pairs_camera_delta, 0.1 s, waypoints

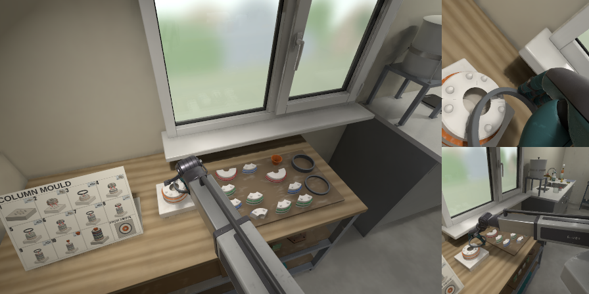R -158 149 952, 6 71 70, -42 -62 66, 93, tips 16 -19 118, 22 109 117, 4 111 121, -13 110 117, -29 100 99. Base. Camera 883, 0 -74 -68

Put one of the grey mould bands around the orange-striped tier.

position x=-58 y=+10 z=+1 rotation rx=+0.0 ry=-4.7 rz=-3.8 thumb thumb_x=-1 thumb_y=+0 thumb_z=-1 index index_x=-1 index_y=-3 index_z=+1 middle middle_x=+0 middle_y=-3 middle_z=+1 ring ring_x=+0 ring_y=+2 ring_z=-1 little little_x=+0 little_y=+0 little_z=+0 | base forward=+0 left=+0 turn_left=+0.0
